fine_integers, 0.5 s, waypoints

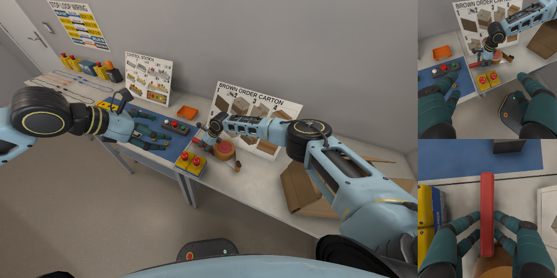R 591 -37 883, 20 28 -94, 81 -59 0, 18, tips 18 -17 131, 19 17 131, -19 16 131, -19 -18 131. L 436 126 1176, 40 -58 -71, -82 -57 1, 98, tips 18 58 131, 19 -57 131, -19 -57 131, -19 58 131. Base. Head -6 50. Camera 131 -7 1486, 64 -7 -77, -10 -99 0
59071,-3744,88303,-26266,-13296,-4627,1795,1826,-1728,13077,1857,1686,13130,-1857,1647,13100,-1857,-1771,13126,43627,12641,117562,23129,-12095,9519,9842,1846,5757,13085,1857,-5704,13109,-1857,-5721,13145,-1857,5763,13106,0,0,0,-1049,8718

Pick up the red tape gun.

59097,-3722,90176,-26264,-13308,-4627,0,1826,1472,11177,1857,-2814,9630,-1857,-2753,9700,-1857,2729,9726,43626,12651,117564,23133,-12101,9520,9812,1848,5742,13154,1857,-5719,13143,-1857,-5754,13137,-1857,5791,13141,-5,-13,1,-1039,8713
